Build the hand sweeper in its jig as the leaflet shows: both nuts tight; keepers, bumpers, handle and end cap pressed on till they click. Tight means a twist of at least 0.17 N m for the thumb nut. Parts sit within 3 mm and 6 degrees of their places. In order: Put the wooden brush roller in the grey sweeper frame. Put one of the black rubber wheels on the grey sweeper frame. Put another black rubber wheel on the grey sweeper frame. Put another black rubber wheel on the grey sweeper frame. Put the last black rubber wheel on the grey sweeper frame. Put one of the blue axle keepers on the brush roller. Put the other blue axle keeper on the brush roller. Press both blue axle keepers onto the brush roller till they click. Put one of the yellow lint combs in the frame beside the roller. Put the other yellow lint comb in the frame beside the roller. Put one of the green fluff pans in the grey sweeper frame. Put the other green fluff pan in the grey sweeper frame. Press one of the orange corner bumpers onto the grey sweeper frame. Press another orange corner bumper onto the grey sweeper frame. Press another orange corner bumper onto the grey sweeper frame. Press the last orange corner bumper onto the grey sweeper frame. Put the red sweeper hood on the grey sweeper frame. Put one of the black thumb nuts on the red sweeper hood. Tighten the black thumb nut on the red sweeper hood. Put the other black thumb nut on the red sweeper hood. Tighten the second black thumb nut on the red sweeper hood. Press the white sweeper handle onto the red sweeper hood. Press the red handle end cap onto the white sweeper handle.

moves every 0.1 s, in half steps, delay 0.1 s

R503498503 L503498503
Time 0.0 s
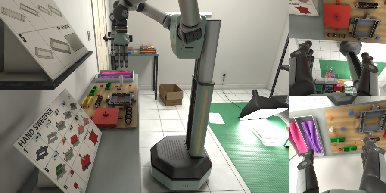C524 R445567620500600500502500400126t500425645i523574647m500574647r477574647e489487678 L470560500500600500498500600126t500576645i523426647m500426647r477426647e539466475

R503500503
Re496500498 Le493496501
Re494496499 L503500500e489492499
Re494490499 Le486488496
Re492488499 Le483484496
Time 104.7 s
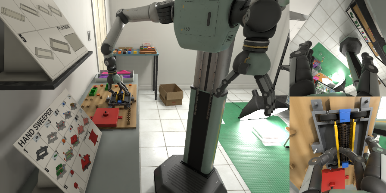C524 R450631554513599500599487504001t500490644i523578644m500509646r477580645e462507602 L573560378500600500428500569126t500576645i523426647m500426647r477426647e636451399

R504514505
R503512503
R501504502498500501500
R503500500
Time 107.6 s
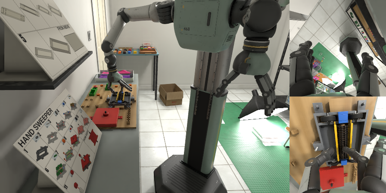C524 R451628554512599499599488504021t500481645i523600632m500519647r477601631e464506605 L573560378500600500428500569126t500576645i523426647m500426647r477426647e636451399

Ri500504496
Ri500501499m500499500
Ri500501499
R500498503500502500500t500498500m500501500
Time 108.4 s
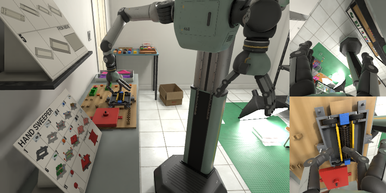C524 R447627557512599498599487493025t500478645i523602629m500520647r477601631e465505606 L573560378500600500428500569126t500576645i523426647m500426647r477426647e636451399

R420490564500570500500
R412490570503578500500
R412492570503580500500
R412492570501580502500
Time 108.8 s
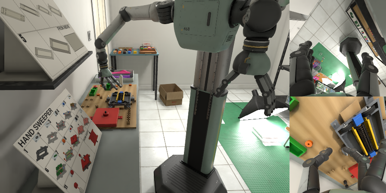C524 R430626570510599493583487445028t500476645i523602629m500522647r477601631e467504608 L573560378500600500428500569126t500576645i523426647m500426647r477426647e636451399

R411492571500580500500
R411494568500578500500
R419496562501570502500
R431500555501562502500e475512466
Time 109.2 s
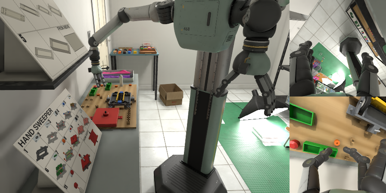C524 R410625584505599488537487408029t500476645i523602629m500522647r477601631e464506605 L573560378500600500428500569126t500576645i523426647m500426647r477426647e636451399

R455512537501542502500e478514467
R473520520501526502500
R493528511503512500500
R500524503
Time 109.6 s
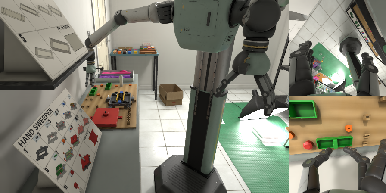C524 R399628593501599488505487401029t500476645i523602629m500522647r477601631e460509598 L573560378500600500428500569126t500576645i523426647m500426647r477426647e636451399

R503514500
hold
R503498500
hold
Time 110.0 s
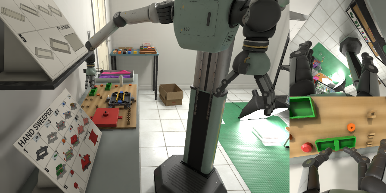C524 R398631593501599488503488401029t500476645i523602629m500522647r477601631e459511596 L573560378500600500428500569126t500576645i523426647m500426647r477426647e636451399

hold
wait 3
R503512497t500503500m500496500r500502498
R503526497t500505500m500494500
R504528499
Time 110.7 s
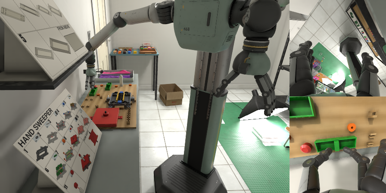C524 R398633593501599488503488401026t500477645i523602629m500521647r477601631e458512595 L573560378500600500428500569126t500576645i523426647m500426647r477426647e636451399

R504518499t500505500m500494500r500502498
R504508499t500505500m500494500
Rt500505500m500494500
Rt500505500m500494500
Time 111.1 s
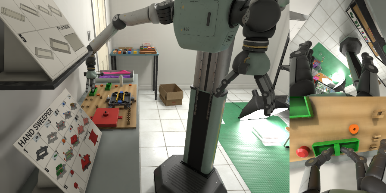C524 R398637593501599488503488401014t500483645i523602629m500514647r477600631e458515593 L572560378500600500428500569126t500576645i523426647m500426647r477426647e636451399

Rt500501500m500498499
Rt500503499i500499501m500494497r500502498
Rt500506497i500495504m500489495r500499501
Rt500509496i500494505m500486494r500495504
R503494500i500494505r500493505
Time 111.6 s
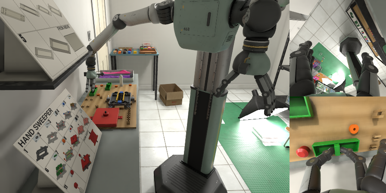C524 R398637593501599488503488401011t500484645i523601630m500512647r477600632e458515593 L573560378500600500428500569126t500576645i523426647m500426647r477426647e636451399

R504478502i500494505r500493505
R507462499i500494505r500493505
R521458493i500493505r500493504
R534460485498500501500i500493504r500493504
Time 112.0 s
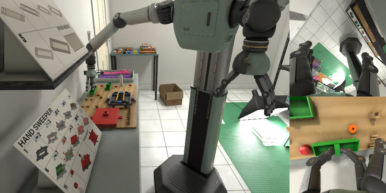C524 R399633593501599488503488401009t500485645i523594636m500512647r477592638e459512596 L572560378500600500428500569126t500576645i523426647m500426647r477426647e636451399

R560468469497500500500i500494504r500494503
R587476451496500498500i500493504r500493503
R603480443i500493504r500493503
R607480445496500501500i500496502r500494503
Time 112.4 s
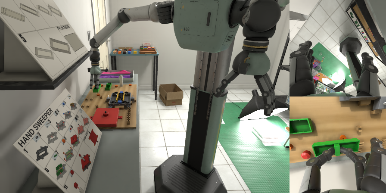C524 R411627586501599487503487401009t500485645i523587641m500512647r477584642e466505607 L573560378500600500428500569126t500576645i523426647m500426647r477426647e636451399

R609480443494500499500i500497502
R611480442494500499500i500497501
R611480439494500499500e541486534
R608480442e537492529
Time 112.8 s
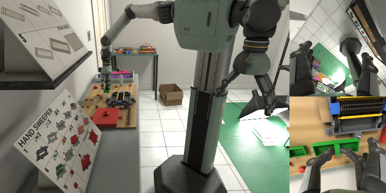C524 R434623574500599484503484401009t500485645i523582644m500512647r477578645e477499618 L573560378500600500428500569126t500576645i523426647m500426647r477426647e636451399

R611482439496500498500i500498501e531494521
R608484442496498498500e519494513
R596488449496498498500e511498507
R575492456494500499500
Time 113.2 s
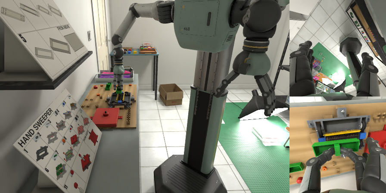C524 R457619561500598482503482402009t500485645i523579645m500512647r477578645e484498623 L573560378500600500428500569126t500576645i523426647m500426647r477426647e636451399

R551508474
R524520488
R510528497
R503528497
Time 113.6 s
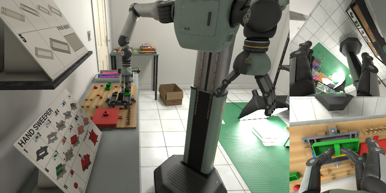C524 R469621555500598480503480402009t500485644i523578645m500512647r477578645e483498622 L573560378500600500428500569126t500576645i523426647m500426647r477426647e636451399

R502516499
R503504500
hold
hold
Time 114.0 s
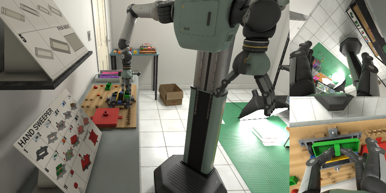C524 R469625554501598480503480402009t500485644i523578645m500512647r477578645e480499620 L572560378500600500428500569126t500576645i523426647m500426647r477426647e636451399

R501498502
hold
hold
hold
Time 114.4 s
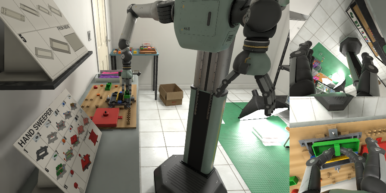C524 R469625555501598480503480402009t500485644i523578645m500512647r477578645e480499620 L573560378500600500428500569126t500576645i523426647m500426647r477426647e636451399

hold
R502508499
R499516498503500500500
R497516500
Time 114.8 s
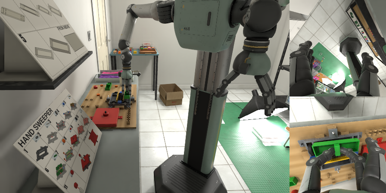C524 R469626554501598480503480402009t500485644i523578645m500512647r477578645e479499620 L573560378500600500428500569126t500576645i523426647m500426647r477426647e636451399

R496512501
R498512501
R501512502
R504510505
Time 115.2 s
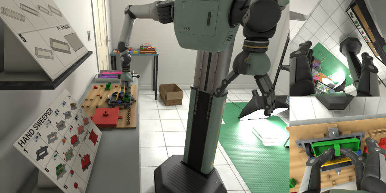C524 R468630554501598481503481402009t500485644i523578645m500512647r477578645e476501617 L573560378500600500428500569126t500576645i523426647m500426647r477426647e636451399

R502506506
R503504503506500501500
R503506497511500501500
R503508495508500501500
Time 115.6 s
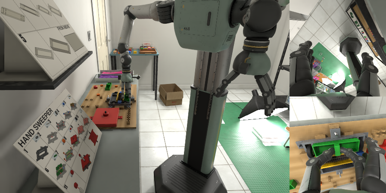C524 R468631555501599484503484401009t500485644i523578645m500512647r477578645e475502616 L573560378500600500428500569126t500576645i523426647m500426647r477426647e636451399

R503506497506500501500
R503506500506500501500
R502508499
R502510499503500500500
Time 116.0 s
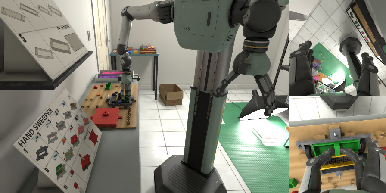C524 R468633554500599488503488401009t500485644i523578645m500512647r477578645e471503612 L573560378500600500428500569126t500576645i523426647m500426647r477426647e636451399

R501506502
R501502502
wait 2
Rt500504499m500493498
Rt500499500m500499500
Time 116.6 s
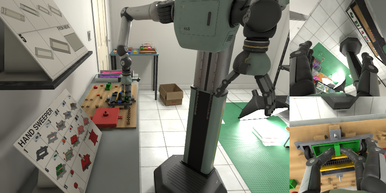C524 R468635554500599489503489401010t500485645i523578645m500512647r477578645e469504611 L573560378500600500428500569126t500576645i523426647m500426647r477426647e636451399

R503498500m500501500
Rt500499500
Rt500499500m500501500
Rt500499500
Rt500495500i500502499m500505500r500502499
Rt500492500i500513493m500509500r500513493
Rt500493500i500514492r500517491
Rt500496500i500514492m500505500r500516490
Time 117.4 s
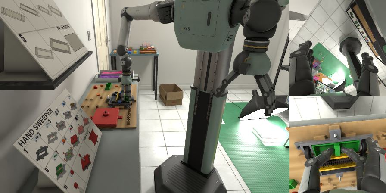C524 R468635554500599489503489401020t500480645i523581644m500517647r477581644e470504611 L573560378500600500428500569126t500576645i523426647m500426647r477426647e636451399

Rt500499500i500513491r500512491
Ri500511491r500508493
Ri500506495r500507494
R501498502i500504496
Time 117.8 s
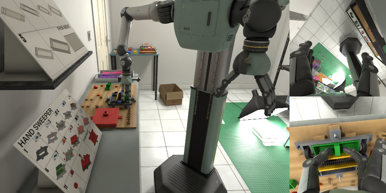C524 R468635554500599489503489401028t500476645i523598633m500522647r477598633e469504611 L573560378500600500428500569126t500576645i523426647m500426647r477426647e636451399

R501486502i500503498
R500470503i500504496
R496462508
R493462516
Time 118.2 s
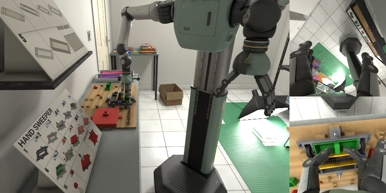C524 R468632554500599489504489401028t500476645i523600632m500522647r477602629e471503613 L573560378500600500428500569126t500576645i523426647m500426647r477426647e636451399

R480468535
R460480559
R447490580
R440494597
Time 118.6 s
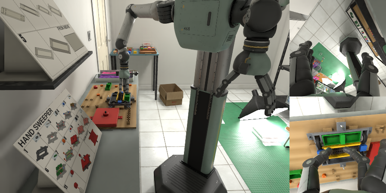C524 R463625562500599489503489401029t500476645i523602629m500522647r477602629e479499619 L573560378500600500428500569126t500576645i523426647m500426647r477426647e636451399

R435496600
R435498603
R432498603500502500500
R434496602e500500500
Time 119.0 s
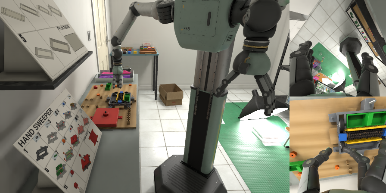C524 R449625583500599489504489401029t500476645i523602629m500522647r477602629e484495623 L573560378500600500428500569126t500576645i523426647m500426647r477426647e636451399

R438498598e496508498
R438498601498500501500
R441500598
R448502590
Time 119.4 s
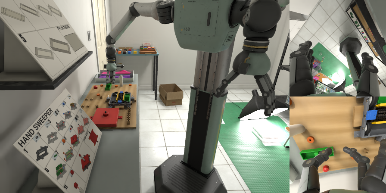C524 R434624605501599488503488401029t500476645i523602629m500522647r477602629e483496622 L573560378500600500428500569126t500576645i523426647m500426647r477426647e636451399

R456508573
R474520550
R489528525
R496530511
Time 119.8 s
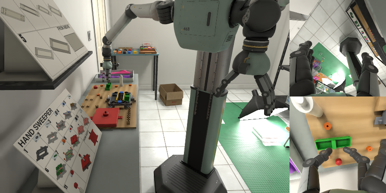C524 R424627620501599488503488401028t500476645i523602629m500522647r477602629e477500617 L572560378500600500428500569126t500576645i523426647m500426647r477426647e636451399

R500522503
R503510500
hold
hold
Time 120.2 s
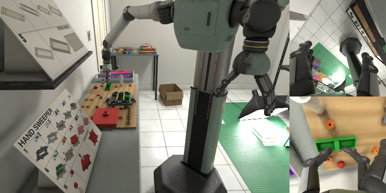C524 R423632622501599488503488401028t500476645i523602629m500522647r477602629e473502614 L573560378500600500428500569126t500576645i523426647m500426647r477426647e636451399

hold
hold
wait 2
R500510500t500504500m500495500
R499520498t500505500m500494500
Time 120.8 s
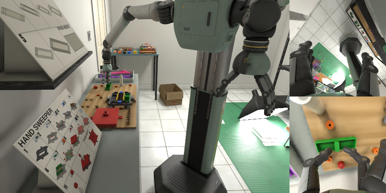C524 R423632622500599488503488401028t500476645i523602629m500522647r477602629e473502615 L573560378500600500428500569126t500576645i523426647m500426647r477426647e636451399

R500520497t500505500m500494500
R502514499t500505500m500494499
R503506500t500505500m500494499
Rt500505500m500494500
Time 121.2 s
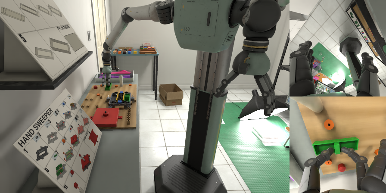C524 R423636621501599488503488401018t500481645i523602629m500516647r477602629e470505612 L572560378500600500428500569126t500576645i523426647m500426647r477426647e636451399

Rt500505500m500495500
Rt500501499m500498499
Rt500504498i500498502m500493496r500498502
Rt500507497i500495504m500489495r500495504
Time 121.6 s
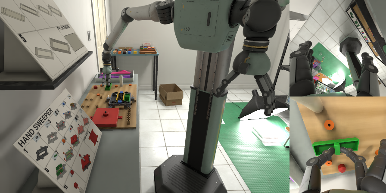C524 R423637621500599488503488401011t500484645i523602629m500513647r477602629e470505612 L573560378500600500428500569126t500576645i523426647m500426647r477426647e636451399

Rt500508497i500494505m500487495r500494505
R502494499t500509497i500494505m500488495r500494505
R502480499i500494505r500494505
R503466497i500493505r500493505e511476514
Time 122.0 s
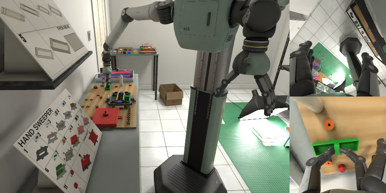C524 R423636621500599488503488401010t500484645i523597633m500511646r477597634e470505612 L573560378500600500428500569126t500576645i523426647m500426647r477426647e636451399

R507458489i500493504r500493504
R511460475i500493504r500493504
R517468445497500500500i500493504r500493504
R526476419i500493504r500493504
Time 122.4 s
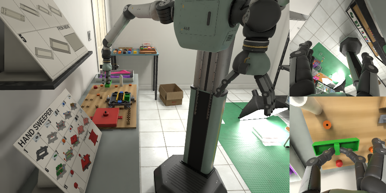C524 R424629618500599488503488401009t500485645i523589639m500511646r477589639e474499616 L573560378500600500428500569126t500576645i523426647m500426647r477426647e636451399

R533480402497500500500i500494503r500493504
R537480397494500499500i500494503r500493503
R537478394i500495503
R535478395494500499500
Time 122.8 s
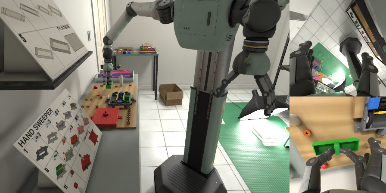C524 R430625599500599485503485401009t500485645i523582643m500511646r477581644e479495619 L573560378500600500428500569126t500576645i523426647m500426647r477426647e635451399

R537478394
R539478390494498499500
R537480391
R534482394494500499500
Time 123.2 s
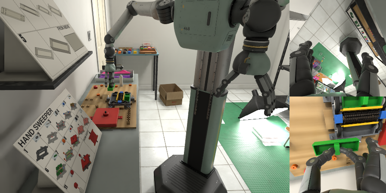C524 R438620576500598483503483402009t500485645i523579645m500511646r477578645e479494619 L573560378500600500428500569126t500576645i523426647m500426647r477426647e635451399

R528490412
R522500435497500500500
R512514461
R506524479
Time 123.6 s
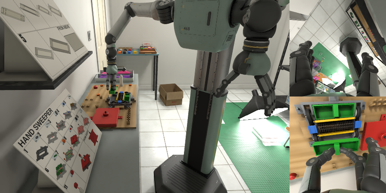C524 R444618556501598480503480402009t500485645i523578645m500511646r477578645e475497616 L573560378500600500428500569126t500576645i523426647m500426647r477426647e636451399

R503528495
R502526499
R503516503
hold
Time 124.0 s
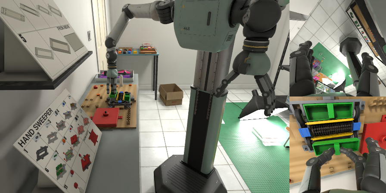C524 R444624554501598480503480402009t500485645i523578645m500511646r477578645e472500613 L573560378500600500428500569126t500576645i523426647m500426647r477426647e636451399

hold
hold
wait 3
R502504499503498500500
R502510496
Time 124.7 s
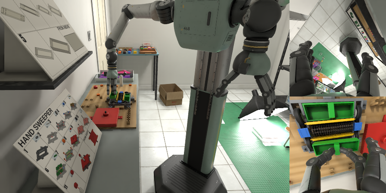C524 R444625554501598480503480402009t500485645i523578645m500511646r477578645e471500613 L573560378500600500428500569126t500576645i523426647m500426647r477426647e636451399

R505512496503500500500
R507510499
R507512502
R504512505
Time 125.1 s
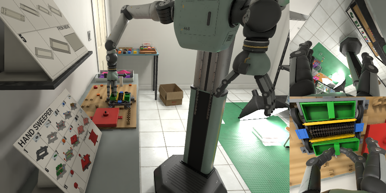C524 R445628553501598482504482402009t500485645i523578645m500511646r477578645e470501611 L573560378500600500428500569126t500576645i523426647m500426647r477426647e636451399

R501508507
R501504507
R500506503506500501500
R500508497511500501500
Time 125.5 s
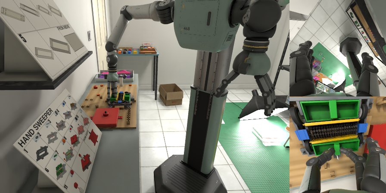C524 R445630554501598482504482402009t500485645i523578645m500511646r477578645e469502610 L573560378500600500428500569126t500576645i523426647m500426647r477426647e636451399

R501506494511498501500
R499506496
R500508497504500499500
R503510500506502501500
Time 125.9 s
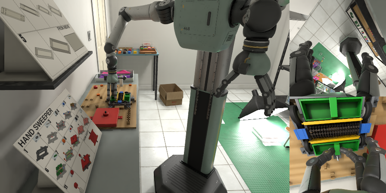C524 R444632553501599488505488401009t500485645i523578645m500511646r477578645e466504607 L573560378500600500428500569126t500576645i523426647m500426647r477426647e636451399

R504506499
R504504499
hold
hold
